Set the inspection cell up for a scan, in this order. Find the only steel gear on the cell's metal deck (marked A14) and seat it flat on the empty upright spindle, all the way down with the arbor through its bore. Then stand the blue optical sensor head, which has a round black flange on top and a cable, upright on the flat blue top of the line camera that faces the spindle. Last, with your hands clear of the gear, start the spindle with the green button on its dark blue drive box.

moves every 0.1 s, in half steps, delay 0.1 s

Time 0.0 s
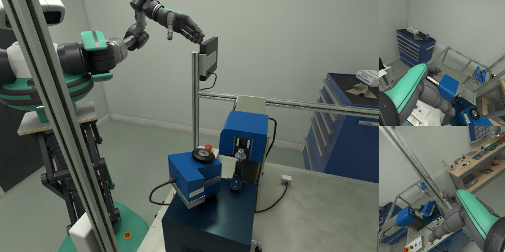C530 R400530347574546549551508415096t515488623i521606624m504606625r487607622l472604602e290565355 L498523443532559426410495457096t515512623i521394624m504394625r487393622l472396602e434534539

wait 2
L498496496504502498500
L498492489510504493500
L497490480517508490500
L495488474524512488500
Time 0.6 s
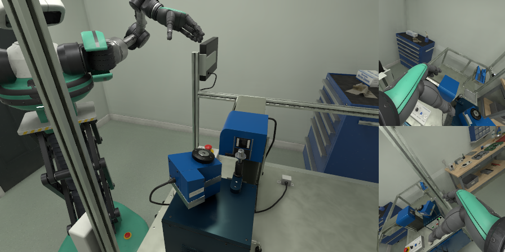C530 R400530347574546549551508415096t515488623i521606624m504606625r487607622l472604602e290565355 L498522442533562429409501459096t515512623i521394624m504394625r487393622l472396602e435532538

L492484467529514484500
L491482458533516479500
L487482450537520477500
L483484445539524477500
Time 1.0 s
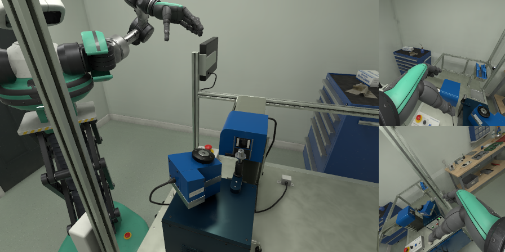C530 R400530347574546549551508415096t515488623i521606624m504606625r487607622l472604602e290565355 L496519434534573441406521472096t515512623i521394624m504394625r487393622l472396602e441525534

L481486439541526478500e556466454
L480488436541526478500e565474446
L480492436539528477500e563482442
L479496437538530479500e561490441
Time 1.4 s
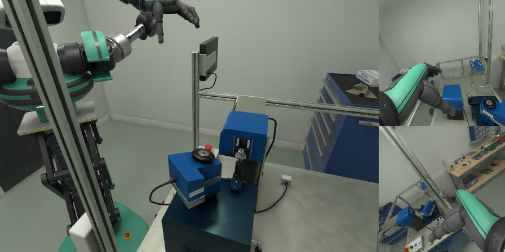C530 R400530347574546549551508415096t515488623i521606624m504606625r487607622l472604602e290565355 L492517422538583459409541500096t515512623i521394624m504394625r487393622l472396602e453517524

L480498443536530482500e561502438
L485504449533528485500e560514440
L494510458530524487500e557528440
L501512468527522490500e553540445
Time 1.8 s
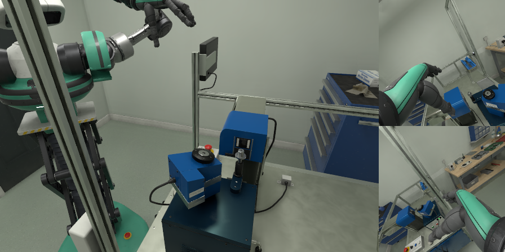C530 R400530347574546549551508415096t515488623i521606624m504606625r487607622l472604602e290565355 L488517411542587474418548531096t515512623i521394624m504394625r487393622l472396602e466517511

L510516480525518493500e546548452
L520520493522514497500e538556459
L528526503520510500500e532562464
L535530513520506503500e525564476
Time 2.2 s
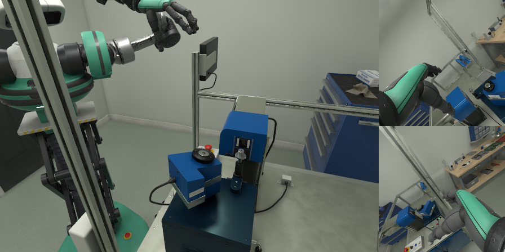C530 R400530347574546549551508415096t515488623i521606624m504606625r487607622l472604602e290565355 L491521407543589485425544550096t515512623i521394624m504394625r487393622l472396602e476526500

L541532523519502504500
L543536532518500506500
L541536538517498507500e506556499
L539536541515496506500e498548506
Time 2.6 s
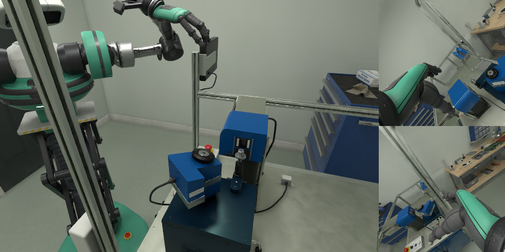C530 R400530347574546549551508415096t515488623i521606624m504606625r487607622l472604602e290565355 L500529413539592497425534556096t515512623i521394624m504394625r487393622l472396602e480540496

L536534542515494506500e496538509
L532528541514494505500e495534506
L525528536511494506500e494528508
L519518529508496503500e494520508
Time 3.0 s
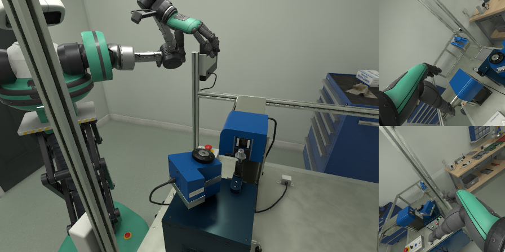C530 R400530347574546549551508415096t515488623i521606624m504606625r487607622l472604602e290565355 L507536423534594508421524557096t515512623i521394624m504394625r487393622l472396602e479550498

L513514520506496502500e495512506
L506506512503498502500
hold
hold
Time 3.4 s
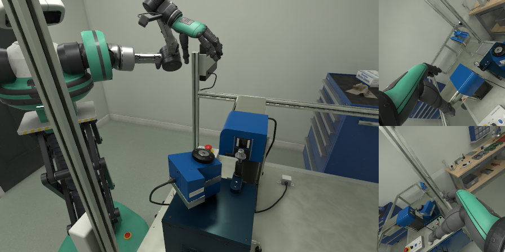C530 R400530347574546549551508415096t515488623i521606624m504606625r487607622l472604602e290565355 L510538427532594512420521556096t515512623i521394624m504394625r487393622l472396602e478553499

hold
L495526496
L492554494502500501500
L489578492
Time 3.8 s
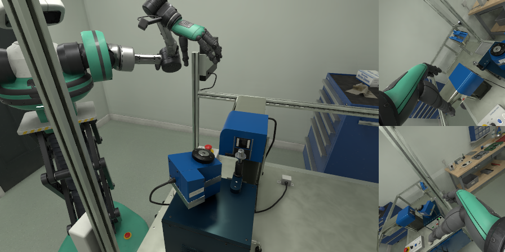C530 R400530347574546549551508415096t515488623i521606624m504606625r487607622l472604602e290565355 L509542426532594512420520556096t515512623i521394624m504394625r487393622l472396602e478554499

L486592492502500504500
L484600491
L484600491500500503500e469548522
L483600490500500503500
